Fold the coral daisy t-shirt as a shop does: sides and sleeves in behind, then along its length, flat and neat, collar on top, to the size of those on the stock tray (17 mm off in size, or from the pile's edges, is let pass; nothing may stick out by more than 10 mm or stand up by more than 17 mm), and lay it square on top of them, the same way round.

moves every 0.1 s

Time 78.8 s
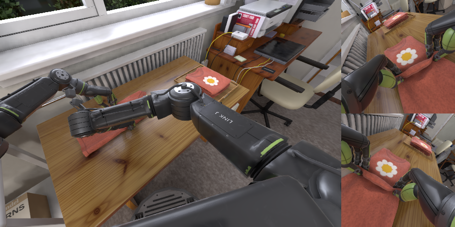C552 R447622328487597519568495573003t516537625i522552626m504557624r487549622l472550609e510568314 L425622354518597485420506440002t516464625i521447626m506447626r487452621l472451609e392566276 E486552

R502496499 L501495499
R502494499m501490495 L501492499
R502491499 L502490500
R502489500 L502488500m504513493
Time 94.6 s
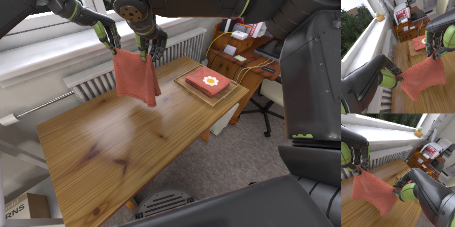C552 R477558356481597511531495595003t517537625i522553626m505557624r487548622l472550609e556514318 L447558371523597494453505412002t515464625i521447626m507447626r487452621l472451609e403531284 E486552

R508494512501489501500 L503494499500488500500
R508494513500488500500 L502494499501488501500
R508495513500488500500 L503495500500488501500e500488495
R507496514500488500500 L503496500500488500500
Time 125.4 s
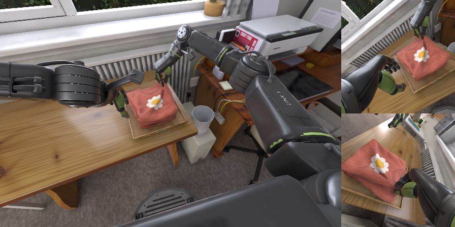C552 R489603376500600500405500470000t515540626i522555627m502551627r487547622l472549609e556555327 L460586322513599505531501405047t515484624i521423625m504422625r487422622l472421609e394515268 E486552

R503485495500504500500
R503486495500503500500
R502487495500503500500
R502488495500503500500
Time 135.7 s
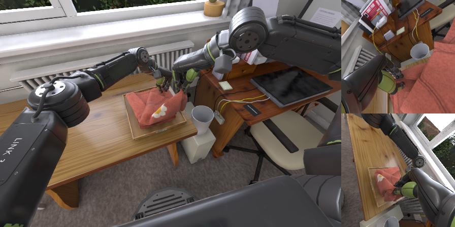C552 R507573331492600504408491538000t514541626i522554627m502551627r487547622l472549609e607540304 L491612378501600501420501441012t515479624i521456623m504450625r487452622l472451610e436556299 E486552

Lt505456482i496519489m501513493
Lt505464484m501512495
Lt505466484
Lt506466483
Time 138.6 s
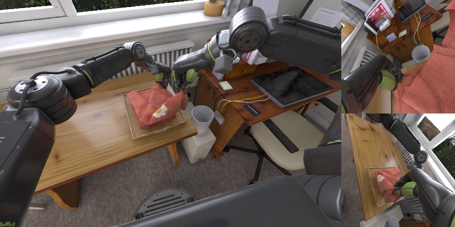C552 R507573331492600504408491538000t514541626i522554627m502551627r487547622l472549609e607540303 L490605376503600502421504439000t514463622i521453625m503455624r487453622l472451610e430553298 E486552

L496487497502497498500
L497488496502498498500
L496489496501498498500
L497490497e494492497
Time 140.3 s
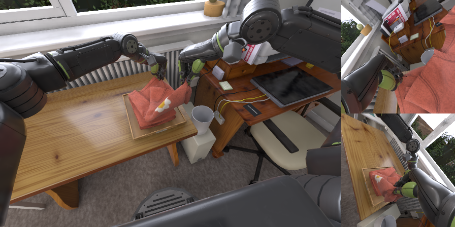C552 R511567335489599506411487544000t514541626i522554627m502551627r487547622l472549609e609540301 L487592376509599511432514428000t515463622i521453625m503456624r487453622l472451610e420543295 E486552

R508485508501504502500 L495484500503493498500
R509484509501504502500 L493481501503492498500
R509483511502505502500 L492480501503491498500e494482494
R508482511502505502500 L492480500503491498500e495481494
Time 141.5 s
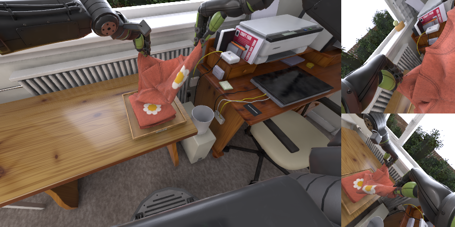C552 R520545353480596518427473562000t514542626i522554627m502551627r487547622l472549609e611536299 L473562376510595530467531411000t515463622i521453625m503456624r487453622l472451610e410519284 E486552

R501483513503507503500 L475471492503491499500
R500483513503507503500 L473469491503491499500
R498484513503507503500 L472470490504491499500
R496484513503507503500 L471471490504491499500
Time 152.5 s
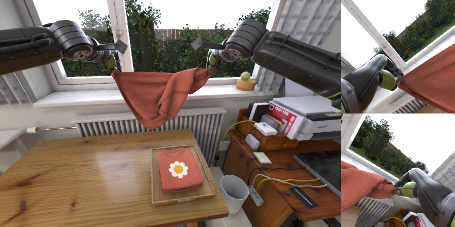C529 R536526384500582558499442582000t513542626i522554627m502552627r487547622l472549609e594527291 L445526384500582558500558418000t514460621i522451625m503454625r487453622l472451610e399515276 E500529

hold
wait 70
B500501500
B500505501
B500513502
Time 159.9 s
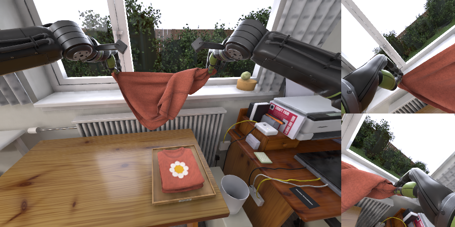C529 R536526384500582558500442582000t513542626i522554627m502552627r487547622l472549609e594527291 L445525384500582558500558418000t515459621i522451625m503454625r487453622l472451610e398515276 E500529

B499522504
B499530505
B499538507
B499545508
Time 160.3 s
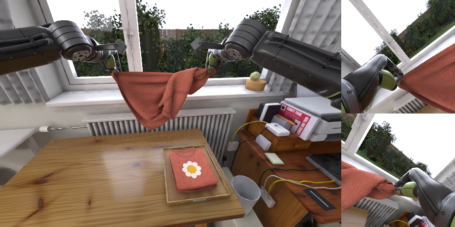C529 R535526384500582558499442582000t513542626i522554627m502552627r487547622l472549609e596527291 L445525384499582558500558418000t515459621i522451625m503454625r487453622l472451610e401515277 E500529

B499551509
B499556510
B498561511
B498563511
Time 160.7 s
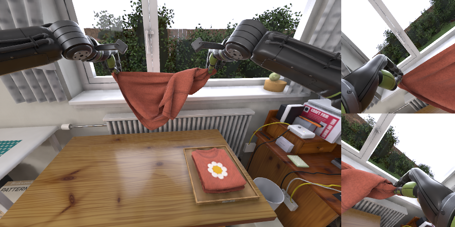C529 R536526384500582557499443582000t513542626i522554627m502552627r487547622l472549609e598527291 L445526384500582558500558418000t515459621i522451625m503454625r487453622l472451610e402515277 E500529

B498565512
B498564512
B498563512
B498562511
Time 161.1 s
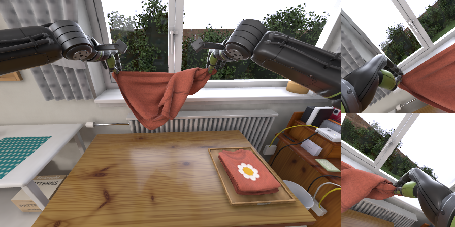C529 R536526384500582558499442582000t513542626i522554627m502552627r487547622l472549609e598527291 L445525384500582558500558418000t515459621i522451625m503454625r487453622l472451610e403515277 E500529

B498559510
B498555510
B499550509
B499543508
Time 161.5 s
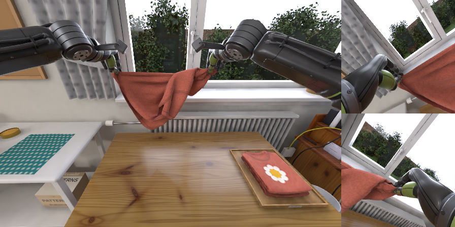C529 R536525384500582558499442582000t513542626i522554627m502552627r487547622l472549609e598527291 L446526384500582558500558418000t515459621i522451625m503454625r487453622l472451610e403515277 E500529

B499536506
B499528505
B500520504
B500512502
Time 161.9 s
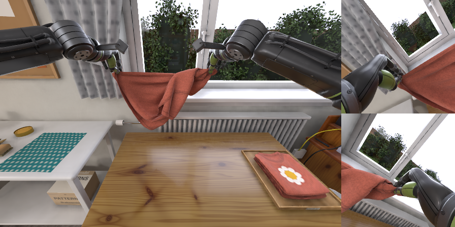C529 R536525384500582558499442582000t513542626i522554627m502552627r487547622l472549609e596527291 L446525384500582558500558418000t515459621i522451625m503454625r487453622l472451610e401515277 E500529

hold
hold
hold
hold
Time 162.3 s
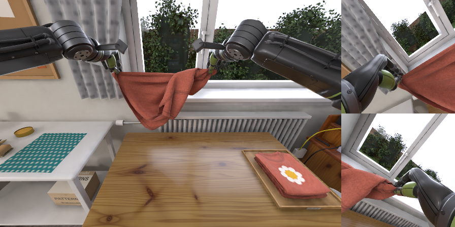C529 R536526384500582557500443582000t513542626i522554627m502552627r487547622l472549609e594527291 L446525384500582558500558418000t515459621i522451625m503454625r487453622l472451610e399515276 E500529

hold
hold
hold
hold
hold
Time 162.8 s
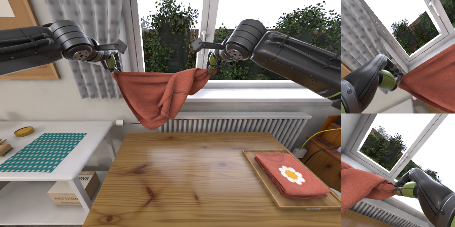C529 R536526384500582558499442582000t513542626i522554627m502552627r487547622l472549609e594527291 L445526384500582558500558418000t515459621i522451625m503454625r487453622l472451610e399515276 E500529

hold
hold
hold
hold
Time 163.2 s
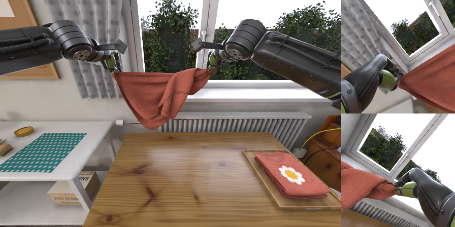C529 R536526384500582558499442582000t513542626i522554627m502552627r487547622l472549609e594527291 L445526384500582558500558418000t515459621i522451625m503454625r487453622l472451610e399515276 E500529

hold
hold
hold
hold
R501501496 L504495496501500500500
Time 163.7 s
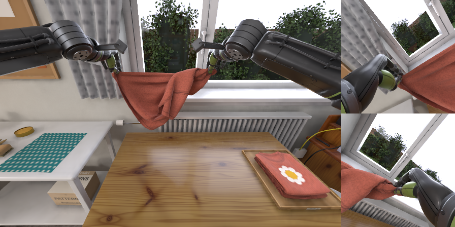C529 R536526384500582558499442582000t513542626i522554627m502552627r487547622l472549609e594527291 L445526384500582558500558418000t515459621i522451625m503454625r487453622l472451610e399515276 E500529

R501504494 L508490493502501500500
R502506492500499500500 L512487491503502500500
R502507490500498500500 L514485490503502500500
R502508489 L516483488504502500500
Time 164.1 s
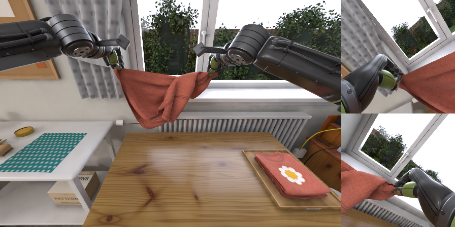C529 R536528381499582557498443582000t513542626i522554627m502552627r487547622l472549609e597529290 L450521381501580561498561421000t515459621i522451625m503454625r487453622l472451610e400513275 E500529

R502510489500499500500 L518481487505503500500
R502511488500498500500 L519480487504503499500
R502512487500498500500 L519479486504503499500e506491496
R503512487500498500500 L520478485505503500500e506490495
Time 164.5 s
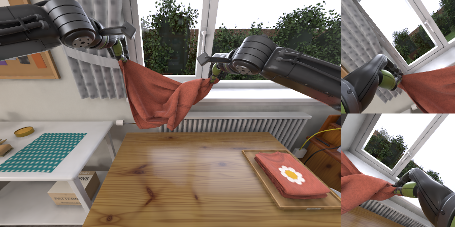C529 R537534376498582558496442582000t513542626i522554627m502552627r487547622l472549609e602532288 L458512376505575566496566425000t515459621i522451625m503454625r487453622l472451610e401510274 E500529

R503512487 L520478485505503500500e506491496
R502511487500498500500 L520478486505503499500e506492497
R502512487 L519480487505503499500e506493497
R502511488500498500500 L518480487505503499500
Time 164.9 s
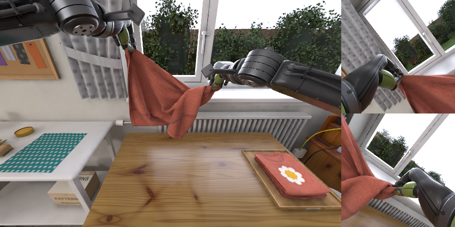C529 R538539371496582558495442581000t513542626i522554627m502552627r487547622l472549609e607535285 L467503371508570571493571430000t515459621i522451625m503454625r487453622l472451610e404507272 E500529

R501510489 L517481487504503500500
R502509489499499500500 L515483488504503500500
R501508490499499500500 L514484489504502499500
R501506492500499500500 L512486491503502499500
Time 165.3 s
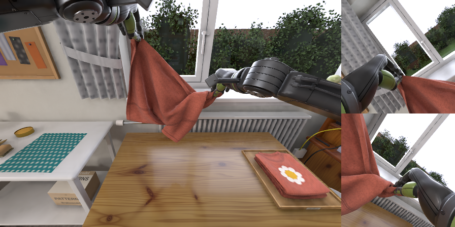C529 R539543367495582557493443582000t513542626i522554627m502552627r487547622l472549609e610537283 L473497367511566574490575434000t515459621i522451625m503454625r487453622l472451610e406504271 E500529

R500505494500499500500 L508489493502502500500
R500503496 L504494495
hold
hold
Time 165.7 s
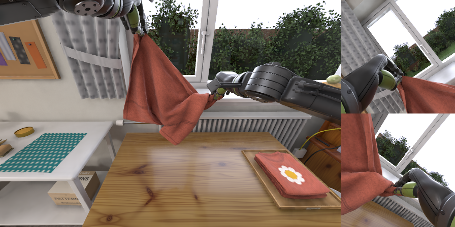C529 R539546365494582557492443582000t513542626i522554627m502552627r487547622l472549609e611538282 L477493364512565575489576436000t515459621i522451625m503454625r487453622l472451610e407503271 E500529

hold
hold
hold
Rt507542478i497476489m503488493r500503500l499503500
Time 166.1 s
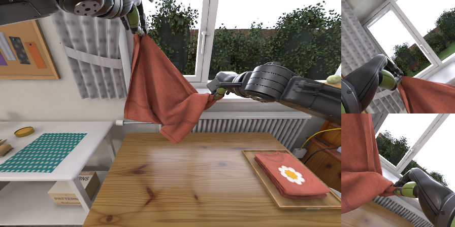C529 R540546365495582557492443582000t513542626i522554627m502552627r487547622l472549609e611538282 L477493364513565575489576436000t515459621i522451625m503454625r487453622l472451610e407503271 E500529

Rt504517493i499498499m502504498r499512501l497511502
Rt502485499i499517499m501517499r499528502l498524502
Rt502474500i499522499m501525499r499527500l501529499
Rt501467498i499521498m501521498r501517499
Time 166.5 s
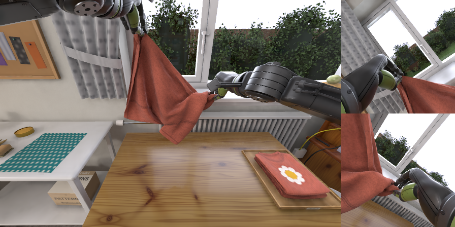C529 R540546365495582557492443582022t516532625i521568626m503568626r486572623l470572611e611538282 L477493364513565575489576436000t515459621i522451625m503454625r487453622l472451610e407503271 E500529

Rt500481499m501512499r502508498
Rt499493499i500504499m500503500
Rt499500501
Rr500501500
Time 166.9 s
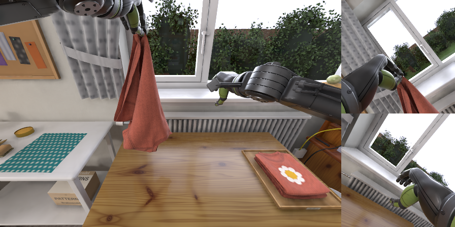C529 R540546365495582557492443582051t515513624i521580625m504579625r488580621l472582609e611538282 L477493365513565575489576436000t515459621i522451625m503454625r487453622l472451610e407503271 E500529

Rt500501500
hold
hold
R501500497501498500500
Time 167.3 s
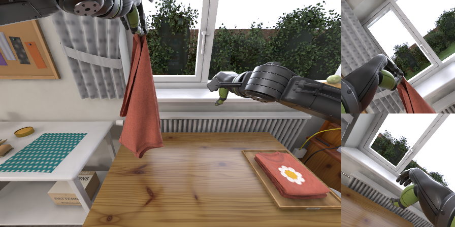C529 R540546365495582557492443582050t515514624i521580625m504579626r488580621l472582609e611538282 L477493364513565575489576436000t515459621i522451625m503454625r487453622l472451610e407503271 E500529

R503503492501496500500
R506506487502495501500
R508508484503493501500
R509510483503492501500
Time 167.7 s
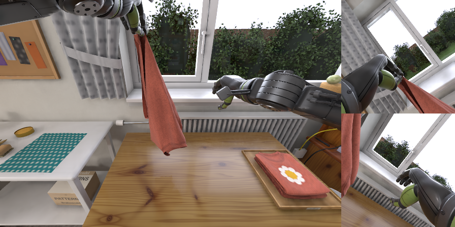C529 R542548361489580559486440579050t515514624i521580625m504579626r488580621l472582609e617542277 L477493364513565575489576436000t515459621i522451625m503454625r487453622l472451610e407503271 E500529

R510511481503491501500
R510511480503490501500
R510511480503490501500
R509511481503491500500
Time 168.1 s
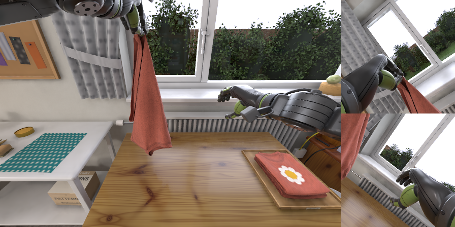C529 R546553353479577560476436573050t515514624i521580625m504579626r488580621l472582609e625549265 L477493365513565575489576436000t515459621i522451625m503454625r487453622l472451610e407503271 E500529

R508509482503492500500
R507508484502493501500
R506507487502494501500
R504505491502495500500
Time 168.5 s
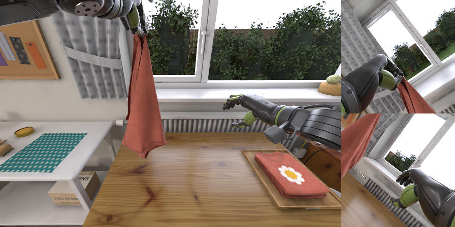C529 R549557347472575561469433568050t515514624i521580625m504579626r488580621l472582609e630554255 L477493365513565575489576436000t515459621i522451625m503454625r487453622l472451610e407503272 E500529

hold
hold
hold
hold
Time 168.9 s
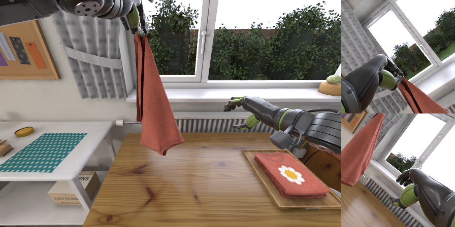C529 R550558346471574561468433567050t515514624i521580625m504579626r488580621l472582609e631555253 L477493365513565575489576436000t515459621i522451625m503454625r487453622l472451610e407503271 E500529

L499498499
hold
hold
hold
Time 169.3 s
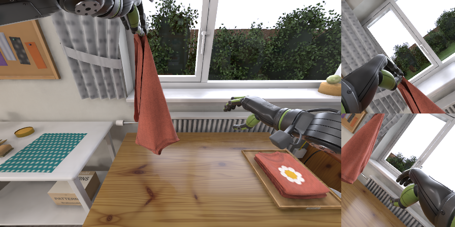C529 R550558346471574560468433567050t515514624i521580625m504579626r488580621l472582609e631554253 L477493365513565575489576436000t515459621i522451625m503454625r487453622l472451610e407503272 E500529

hold
hold
hold
hold
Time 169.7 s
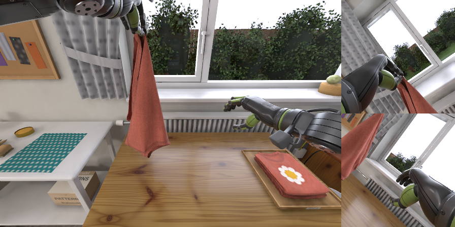C529 R550558346471574560468433567050t515514624i521580625m504579626r488580621l472582609e631554253 L477493365513565575489576436000t515459621i522451625m503454625r487453622l472451610e407503272 E500529

hold
hold
hold
hold
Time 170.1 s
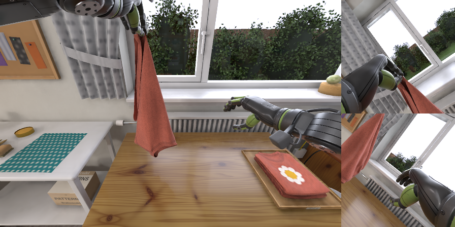C529 R550558346471574560468433567050t515514624i521580625m504579626r488580621l472582609e631554253 L477493365513565575489576436000t515459621i522451625m503454625r487453622l472451610e407503272 E500529

hold
hold
hold
hold
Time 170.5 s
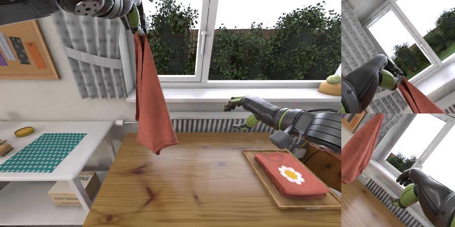C529 R550558346471574560468433567050t515514624i521580625m504579626r488580621l472582609e631554253 L477493365513565575489576436000t515459621i522451625m503454625r487453622l472451610e407503272 E500529

hold
hold
hold
hold
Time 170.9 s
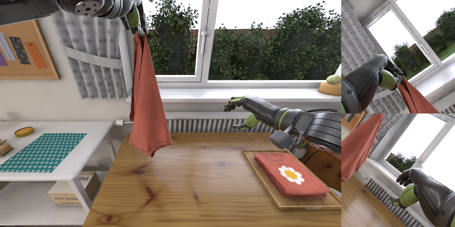C529 R550558346471574560468433567050t515514624i521580625m504579626r488580621l472582609e631554253 L477493365513565575489576436000t515459621i522451625m503454625r487453622l472451610e407503272 E500529

hold
hold
hold
hold
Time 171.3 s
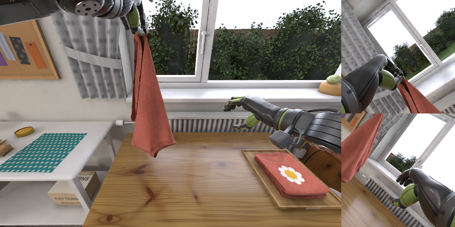C529 R550558346471574560468433567050t515514624i521580625m504579626r488580621l472582609e631554253 L477493365513565575489576436000t515459621i522451625m503454625r487453622l472451610e407503272 E500529

hold
hold
hold
hold
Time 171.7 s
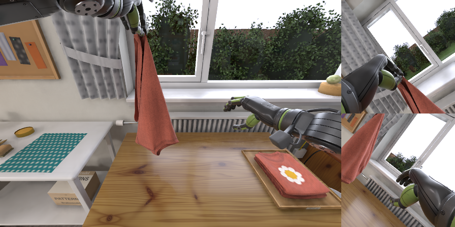C529 R550558346471574560468433567050t515514624i521580625m504579626r488580621l472582609e631554253 L477493365513565575489576436000t515459621i522451625m503454625r487453622l472451610e407503272 E500529

hold
hold
hold
hold
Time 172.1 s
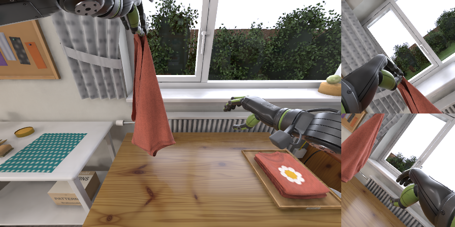C529 R550558346471574560468433567050t515514624i521580625m504579626r488580621l472582609e631554253 L477493365513565575489576436000t515459621i522451625m503454625r487453622l472451610e407503272 E500529

hold
hold
hold
hold
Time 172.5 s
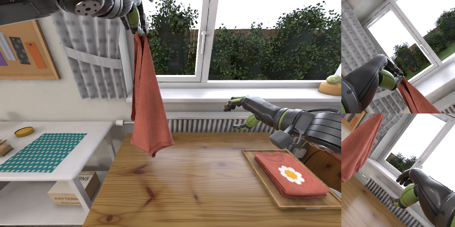C529 R550558346471574560468433567050t515514624i521580625m504579626r488580621l472582609e631554253 L477493365513565575489576436000t515459621i522451625m503454625r487453622l472451610e407503272 E500529

hold
hold
hold
hold
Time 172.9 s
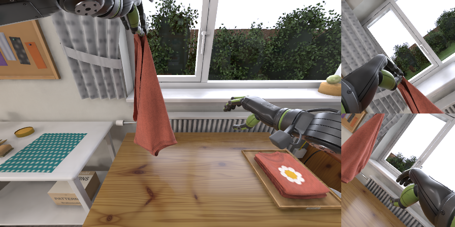C529 R550558346471574560468433567050t515514624i521580625m504579626r488580621l472582609e631554253 L477493365513565575489576436000t515459621i522451625m503454625r487453622l472451610e407503272 E500529

hold
hold
hold
hold
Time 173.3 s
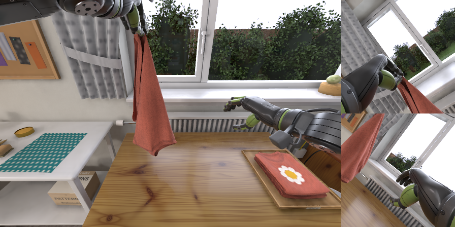C529 R550558346471574560468433567050t515514624i521580625m504579626r488580621l472582609e631554253 L477493365513565575489576436000t515459621i522451625m503454625r487453622l472451610e407503272 E500529

hold
hold
hold
hold
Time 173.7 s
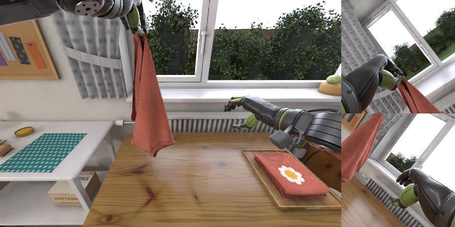C529 R550558346471574560468433567050t515514624i521580625m504579626r488580621l472582609e631554253 L477493365513565575489576436000t515459621i522451625m503454625r487453622l472451610e407503272 E500529

R496500499498501503500t500493500i500507500m500507500r500507500l501507500
R493502499497502505500t500488500i500512500m500513500r500512500l501511499
R490503500496502506500t500489500
R488504500495502507500l500504499
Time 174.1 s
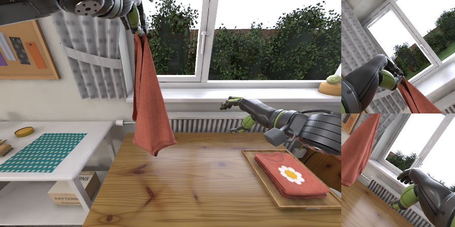C529 R547560346467575557474434571073t515503624i521591625m504591626r488591622l473593608e630554255 L477493365513565575489576436000t515459621i522451625m503454625r487453622l472451610e407503272 E500529

R487505500494503509500e496497510
R486505500494504510500
R485506500494504510500
R484507500493504511500
